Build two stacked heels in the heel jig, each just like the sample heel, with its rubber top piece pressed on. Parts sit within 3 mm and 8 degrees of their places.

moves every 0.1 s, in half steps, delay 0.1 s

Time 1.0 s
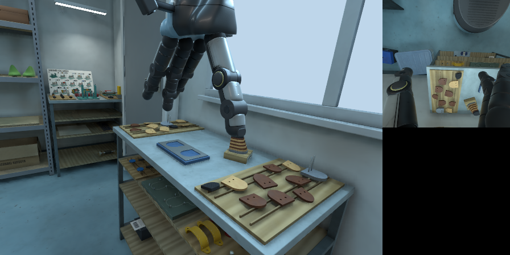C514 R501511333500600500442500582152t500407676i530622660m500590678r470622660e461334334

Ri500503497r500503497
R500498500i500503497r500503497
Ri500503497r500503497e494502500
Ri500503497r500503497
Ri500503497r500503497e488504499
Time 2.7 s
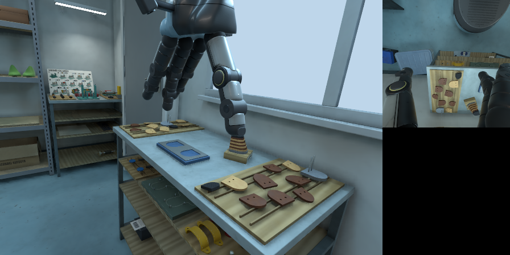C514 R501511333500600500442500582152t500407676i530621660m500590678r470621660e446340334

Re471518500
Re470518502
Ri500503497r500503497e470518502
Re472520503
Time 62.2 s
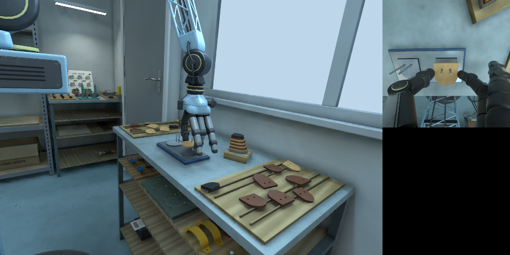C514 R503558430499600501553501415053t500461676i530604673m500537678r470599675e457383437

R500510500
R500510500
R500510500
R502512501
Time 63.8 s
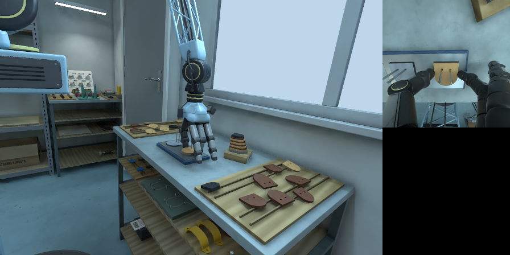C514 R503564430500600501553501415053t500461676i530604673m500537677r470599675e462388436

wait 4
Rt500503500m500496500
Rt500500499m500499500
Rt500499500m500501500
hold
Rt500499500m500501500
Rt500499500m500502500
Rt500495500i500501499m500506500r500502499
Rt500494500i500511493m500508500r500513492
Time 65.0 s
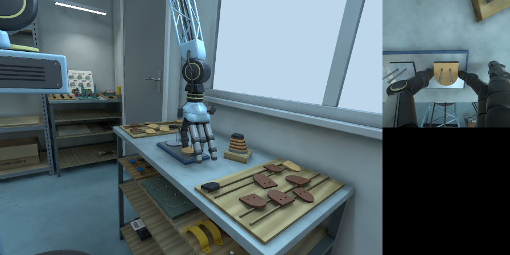C514 R503564430500600501553501415057t500459676i530604673m500539678r470599675e462387436

Rt500495500i500516489m500508500r500515491
Ri500515489r500515490
Ri500509492m500504501r500512491
Ri500505496r500506495
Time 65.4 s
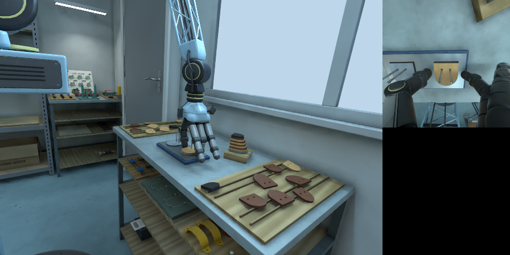C514 R503564430500600501553501415069t500454676i530618663m500546677r470615666e462387436

Ri500505496r500506495
hold
Ri500505496m500501500r500505496
R501496498t500503500m500497500r500508493
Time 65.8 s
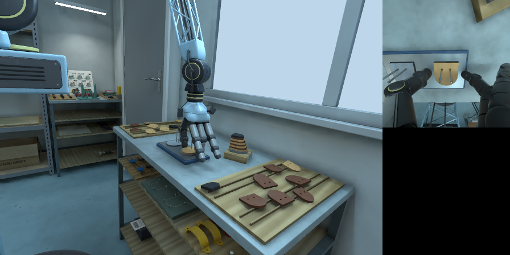C514 R503564430500600501553501415070t500453676i530621660m500547678r470617663e462387436

R501486498t500505500m500495500
R500468500
R499450502m500495500
R505440497500504500500t500502500i500499500r500501499
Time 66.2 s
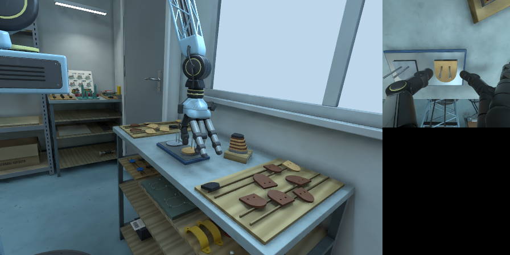C514 R504559430500600501553501415062t500457676i530624657m500543678r470623659e460385436

R516440486500510500500t500505500i500496504m500492499r500498502
R531454471500516500500t500501500i500501499m500499500r500502498
R544474460498524501500t500499500
R552488454498530501500t500498500
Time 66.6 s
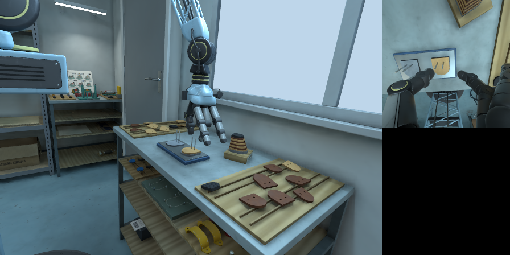C514 R508548426500600502545501411055t500460676i530623658m500538678r470622660e452378434

R557494451498534499500r500504496
R558494448498534499500
R560498448498534499500
R559500452500534500500
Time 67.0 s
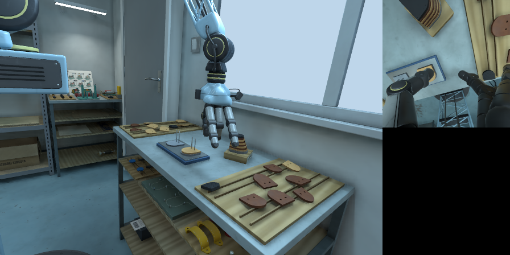C514 R521546415500600500521500402058t500458676i530625657m500540678r470622659e457382434

R558500456500534500500e529530506
R556498462498534499500e526532511
R557498468498532499500e526532509
R559498468499532498500
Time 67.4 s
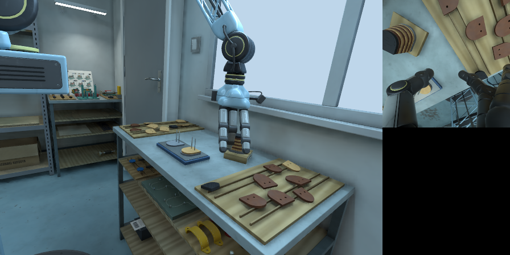C514 R533546406499600500494500400058t500458676i530625657m500540678r470622659e464388435

R555502467498534499500
R554502469498534499500r500504496
R558504470498534499500
R559502467500534500500
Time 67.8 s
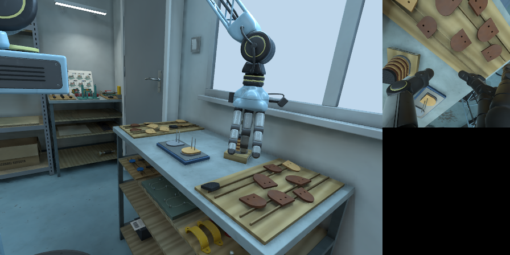C514 R546546399499600499469498405058t500458676i530625657m500540678r470622659e471396436

R555502465500532500500
R555502467499532498500
R557504472499534498500
R567504477500534500500
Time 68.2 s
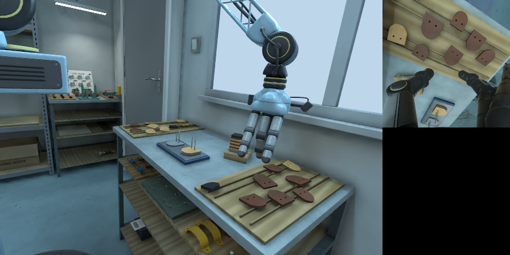C514 R558547392499600498446498416058t500458676i530625657m500540678r470622659e479404435

R576504480500534500500
R582504481500532500500e542560491
R584502482498532499500
R577508484500530500500
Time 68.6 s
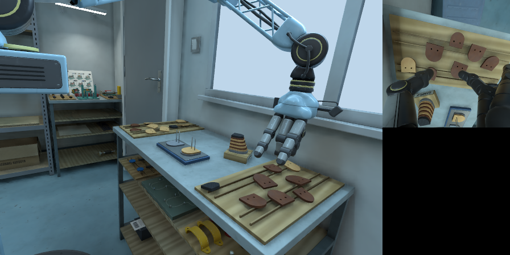C514 R575548387497600498426497433058t500458676i530625657m500540678r470622659e488416433

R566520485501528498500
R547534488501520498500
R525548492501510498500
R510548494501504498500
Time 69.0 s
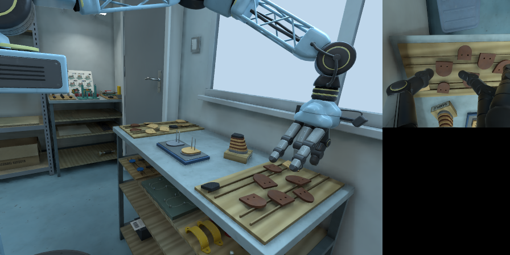C514 R588553385496600498415496447058t500458676i530625657m500540678r470622659e496429428

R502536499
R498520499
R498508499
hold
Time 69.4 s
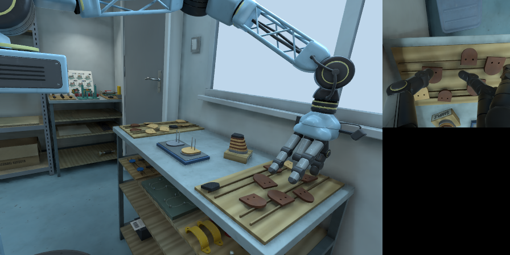C514 R589560384497600498414496448058t500458676i530625657m500540678r470622659e499434427

hold
hold
R503500503
R507502506
R509502511
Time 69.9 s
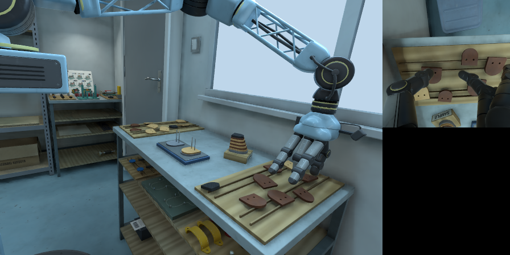C514 R589560384497600498414497448058t500458676i530625657m500540678r470622659e499434427

R515502514
R520504516
R522506517500498500500
R522506517
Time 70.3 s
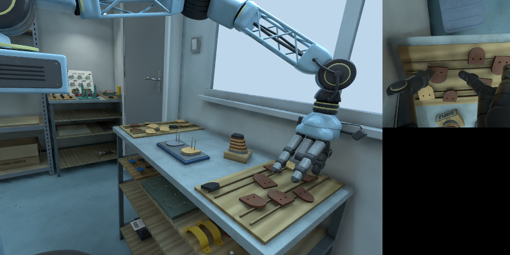C514 R593561388497600498415496448058t500458676i530625657m500540678r470622659e500437427

R519504514
R512502510
R507502506e501510502
R503500503e499506504
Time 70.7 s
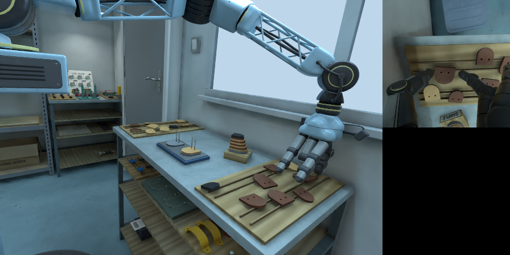C514 R596562390497600498415496448058t500458676i530625657m500540678r470622659e501440426

Re499502502
hold
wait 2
R501504498501500498500
R499508496
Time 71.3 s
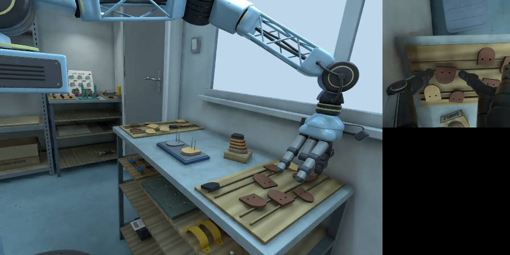C514 R597562391497600498415497448058t500458676i530625657m500540678r470622659e501441426

R499508496502502499500
R501508498503504497500
R500508500
R499510502
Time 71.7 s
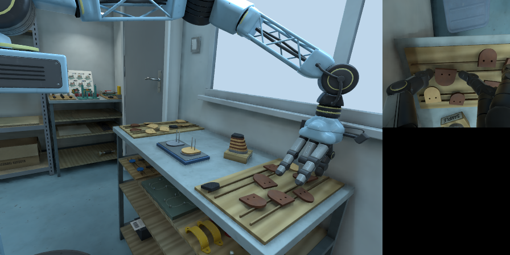C514 R597564390499600500414499449058t500458676i530625657m500540678r470622659e501441426

R500512500
R501510498
R500500500
hold
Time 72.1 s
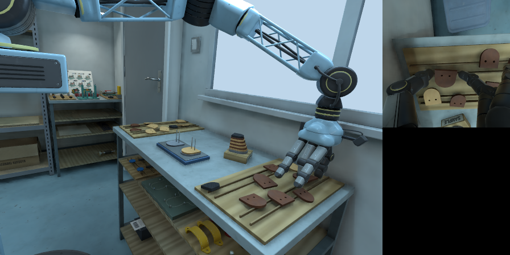C514 R597565390499600499414499449058t500458676i530625657m500539677r470622659e502442426

hold
hold
hold
hold
R500500500500496500500
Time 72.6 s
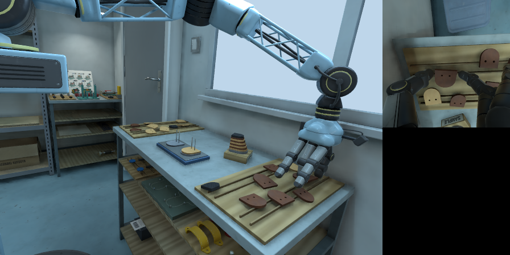C514 R597565390499600499414499449058t500458676i530625657m500540678r470622659e501442426

R500500500500494500500m500500501
R501498498500494500500
R501498498500494500500
R501500498
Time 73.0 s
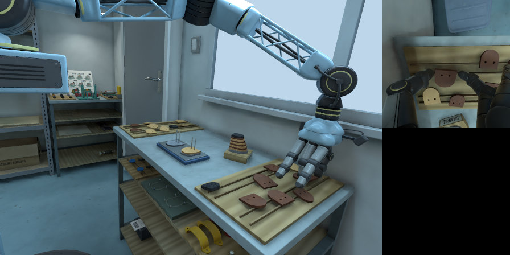C514 R597565390499600499416499446058t500458676i530625657m500540678r470622659e502441425

hold
Rm500500499
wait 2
R500502500
R500504500
R500506500
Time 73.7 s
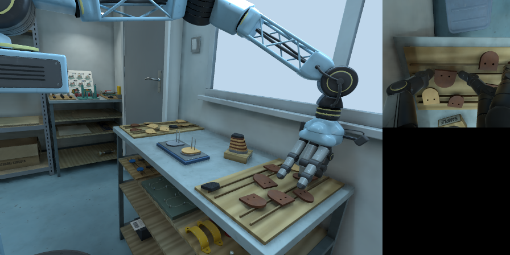C514 R597565390499600499417499445058t500458676i530625657m500539678r470622659e502441425

R500506500
hold
hold
R498502499
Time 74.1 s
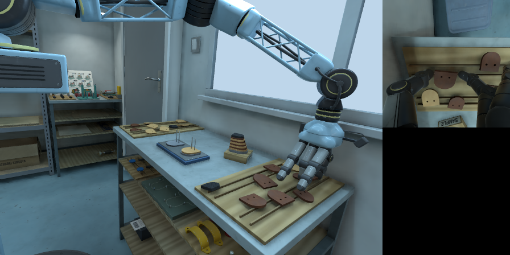C514 R597566389499600499417499445058t500458676i530625657m500539677r470622659e502442425

Rm500500501
R500500500
Rm500501501
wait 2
Rm500501500
hold
Rt500501500m500499500r500503497
R499500502t500504500m500495500
Rt500505500
Rm500495500r500503497
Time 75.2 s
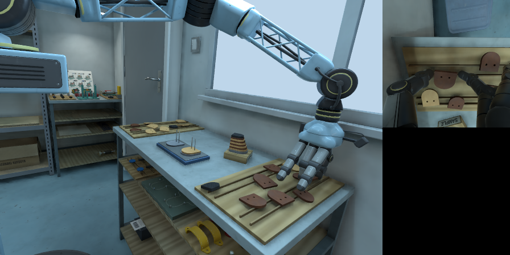C514 R597566389499600499417499445056t500459676i530625657m500539678r470622660e502442425

Rt500501500m500498500
Rt500503499i500497503m500493498r500502498
Rt500506498i500493506m500488497r500498502
Rt500507498i500493506m500487497r500494505
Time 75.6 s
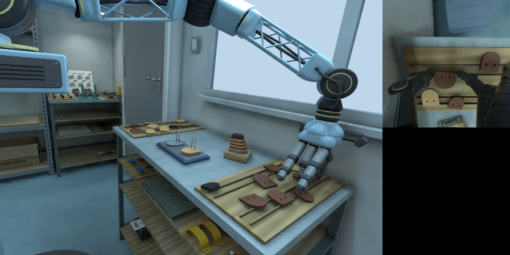C514 R597566390499600499417499445053t500461676i530624658m500537678r470620661e502442425

Rt500508499i500492506r500492506
Ri500492506m500488498r500492506
Ri500492506r500494504
Ri500492505r500494504
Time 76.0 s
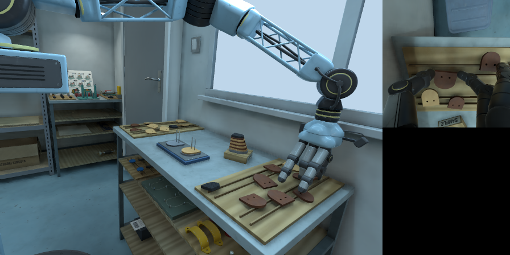C514 R597566390499600499417499445051t500462676i530614666m500536678r470612668e502442425

Ri500492505
Ri500492505r500495503
R496494499i500492505
R495484496i500493504r500497502
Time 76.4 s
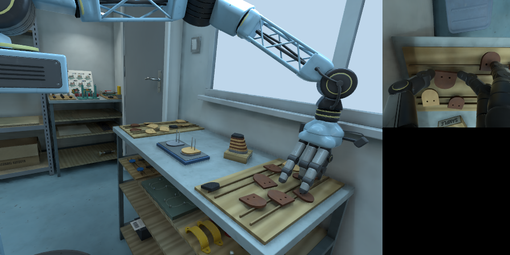C514 R597566390499600499417499445051t500462676i530605672m500536678r470606671e502442425

R485470494500496500500r500497502
R475460491500490500500
R458458488502484501500i500498501r500499500
R442458486501478502500
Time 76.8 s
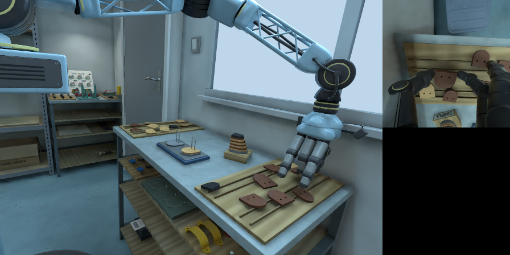C514 R593559388499600500420499440051t500462676i530599675m500536678r470603673e500436426

R436464491501472502500
R440474500501468504500i500498500r500497501
R445480505501466504500e475458510
R446482506501466504500i500498500r500495502e475460510
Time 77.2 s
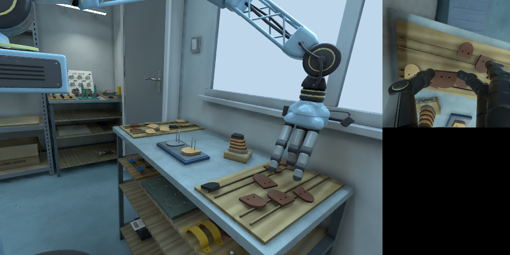C514 R579553387498600501435499424051t500462676i530596676m500536678r470601674e494421427

R446480508501468504500i500498501r500495502e476458506
R447482510501468504500e476458504
R447484510501466504500e476460504
R450482509501466504500e475462501
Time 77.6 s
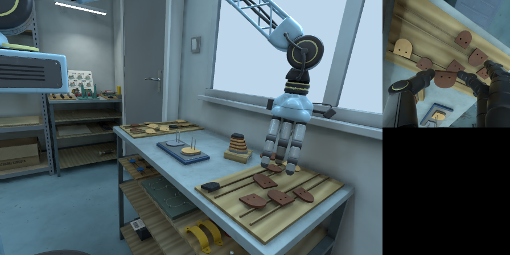C514 R568549389496600501456499410051t500462676i530595676m500536678r470596676e488411429

R448484515501468504500e474464505
R446488522500468506500
R446492531500468506500
R445496533499466504500
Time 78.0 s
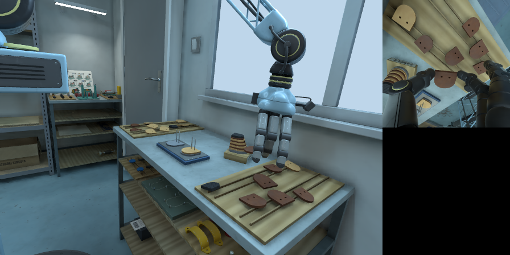C514 R556546393493600500480499402051t500462676i530594676m500536678r470595676e482403430

R447496533499466504500
R445496535501468504500
R445496535501468504500
R445494533499468504500
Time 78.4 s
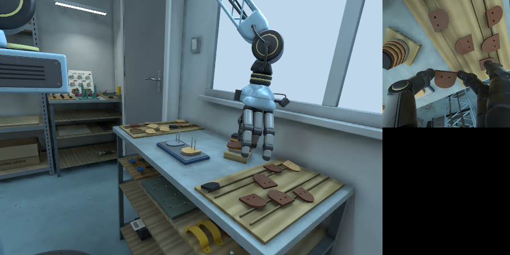C514 R544545400491600498506499400051t500462676i530594677m500536678r470595676e475396432

R443492534499468504500
R440492535499468504500e460476518
R441494540499468504500
R444496551498468506500
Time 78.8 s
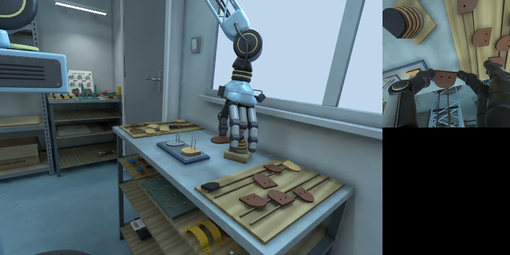C514 R531543408490599495531498405051t500462676i530594677m500536678r470595676e466389435

R446498562498468506500
R446500568499470504500
R445500572499472502500
R445502570499472504500
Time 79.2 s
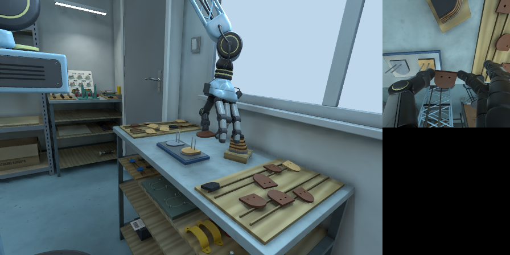C514 R519543421489599491552499415051t500462676i530594677m500536678r470595676e456385440

R454514560499476504500
R467526545499484502500
R480528528499492502500
R490520514
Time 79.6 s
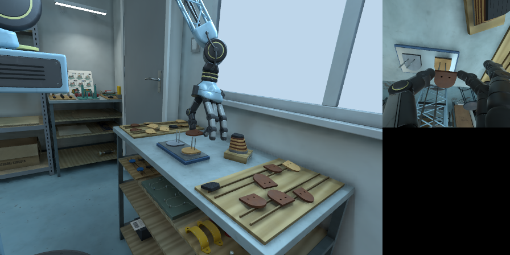C514 R510547433488599489565499424051t500462676i530594677m500536678r470595676e449385446

R496510507
hold
R500500500
hold
hold
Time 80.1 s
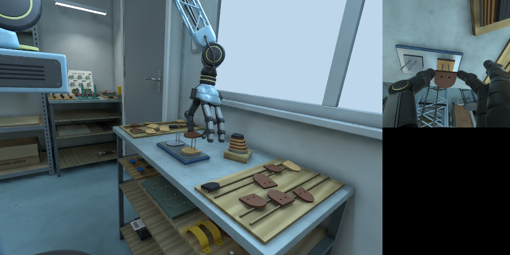C514 R509549434488599489565499424051t500462676i530594677m500536678r470595676e450387447

R498500499500498500500
R497504497
R499506498498500501500
R499506498
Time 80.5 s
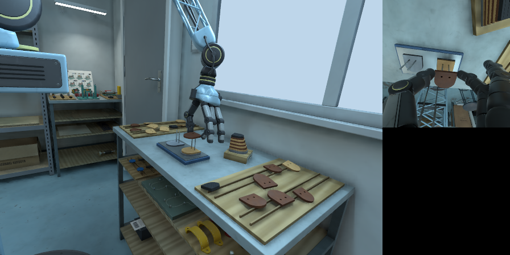C514 R508550434488599488566499425051t500462676i530594677m500536678r470595676e450387447

R498506499
R496506499498498501500
R496506499
R498504501500500500500
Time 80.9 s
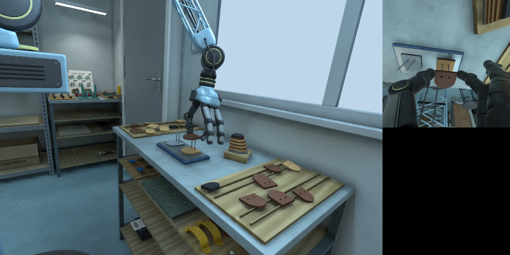C514 R508551434487598486566498425051t500462676i530594677m500536678r470595676e450389449

R498502499
R500502500
R500504500
R501504498
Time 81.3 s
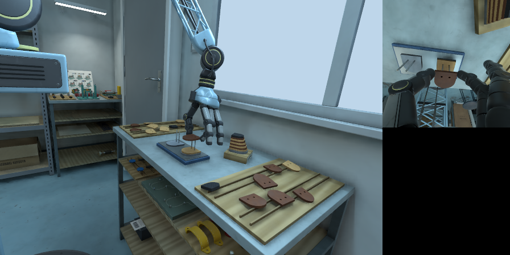C514 R508552434487598487566498425051t500462676i530594677m500536678r470595676e450389449

R501504498
R501504498
R500506500e498508506
R498506499
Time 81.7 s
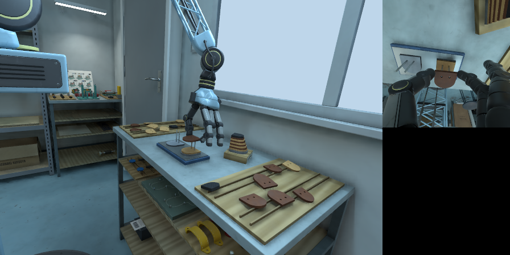C514 R508553434487598487566498425051t500462676i530594677m500536678r470595676e451390449

R498508499
R500508500
R502506501
R500504500
